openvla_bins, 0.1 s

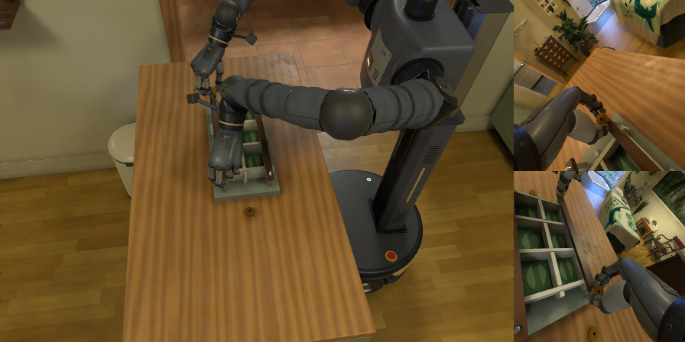R -135 -245 1252, 0 62 79, -63 61 -48, 15, tips 22 31 124, 24 59 125, 6 63 126, -10 43 56, -22 42 51. L -89 13 1052, 0 61 79, 25 -77 59, 19, tips 16 -29 124, 24 -63 125, 6 -62 125, -10 -43 56, -22 -42 51. Base. Camera 930, 0 -61 -79

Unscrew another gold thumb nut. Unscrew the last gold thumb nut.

128 128 128 129 132 134 4 130 125 129 128 130 128 128 131 129 128 128 128 128 128 128 128 128 128 128 132 134 13 128 132 129 128 126 128 128 127 128 128 128 128 128 128 128 128 128 128
